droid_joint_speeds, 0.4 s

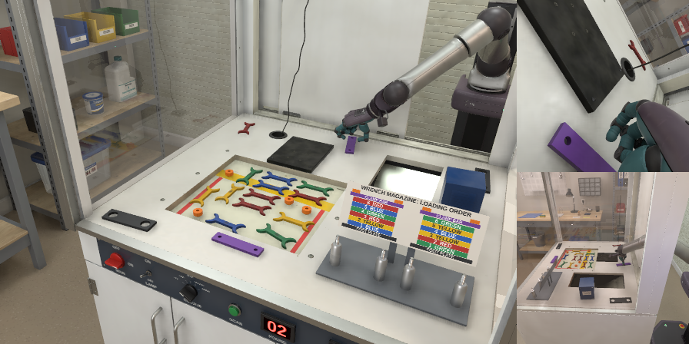R joints 5 59 -36 79 -17 37 62, 528 -371 25, -28 -10 -96, 23 -97 3, 24, tips 16 20 106, 17 74 107, 6 44 75, -10 40 66, -21 39 60. Torso joints 680. Base. Camera 1941 10 693, -77 -41 -49, -47 88 1

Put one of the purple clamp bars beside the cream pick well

[0.01, 0.12, 0.00, -0.02, 0.02, -0.08, 0.06, 0.74, 0.000, 0.000, 0.000, 0.000, 0.000, 0.000, 0.000, 0.000, 0.000, 0.000, 0.000, 0.000, 0.000, 0.000, 0.000, 0.000, 0.000, 0.000, 0.000]
